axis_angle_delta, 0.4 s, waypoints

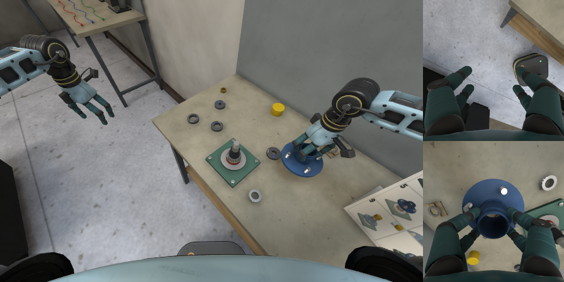R 407 -318 153, -1 0 -100, -26 97 0, 39, tips 19 -27 130, 19 28 131, -19 27 131, -19 -27 131. L 550 393 187, 0 0 -100, -34 -94 0, 71, tips 19 44 131, 19 -43 131, -19 -44 131, -19 44 131. Base. Camera 128 -3 622, 57 -1 -82, -2 -100 0

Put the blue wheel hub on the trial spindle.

right position: 3.3 15.1 7.9; rotation: 0.01 0.05 -1.00 0.5; gripper: 2.4; thumb: 0.0 2.5 -0.9; index: 0.0 -3.7 -1.7; middle: 0.0 -3.6 -1.7; ring: 0.0 3.7 -1.7
left position: -0.1 0.1 0.0; rotation: -0.97 -0.24 -0.03 0.1; gripper: 7.2; thumb: 0.0 0.0 0.0; index: 0.0 0.0 0.0; middle: 0.0 0.0 0.0; ring: 0.0 0.0 0.0
